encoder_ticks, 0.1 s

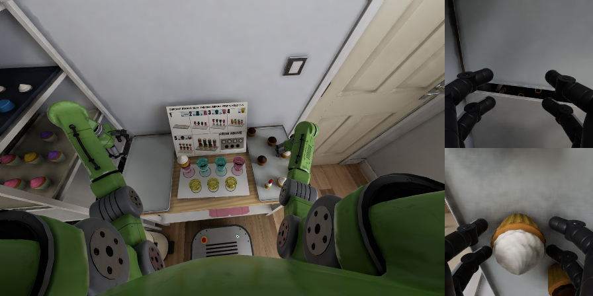R joints 28 2 44 50 37 -108 -76, 522 -421 28, 14 -2 -99, 14 99 0, 66, tips 18 -41 146, 18 41 146, -18 40 147, -18 -41 147. L joints 29 -7 78 50 63 -144 30, 510 406 229, 21 0 -98, -98 0 -21, 57, tips 18 36 147, 18 -36 147, -18 -36 147, -18 36 147. Torso joints 729. Base. Camera 103 -7 783, 54 -5 -84, -9 -100 0
2371,2072,2551,2622,2474,817,1188,66,18,-41,146,18,41,146,-18,40,147,-18,-41,147,2380,1967,2941,2616,2765,415,2389,57,18,36,147,18,-36,147,-18,-36,147,-18,36,147,729,0,0,2048

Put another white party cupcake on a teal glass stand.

2371,2072,2551,2622,2474,817,1188,56,18,-36,146,18,36,146,-18,36,147,-18,-36,147,2380,1967,2941,2616,2765,415,2389,57,18,36,147,18,-37,146,-18,-36,147,-18,37,147,729,0,0,2048
